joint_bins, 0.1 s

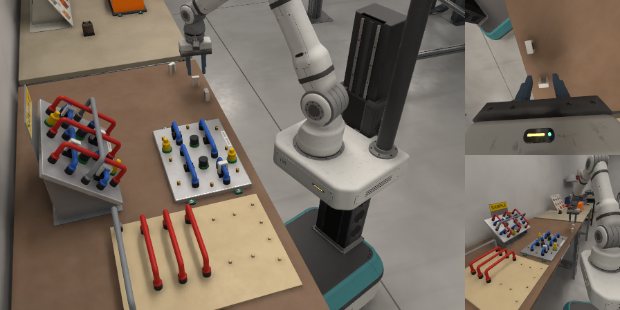R joints 77 27 102 0 52 -142, 176 -513 82, 0 1 -100, 90 -43 0, 41. Torso joints 453. Base. Camera 1025 783 978, -47 -60 -64, -79 62 0

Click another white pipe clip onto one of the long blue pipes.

129 132 125 127 127 129 95 128 128 128 128
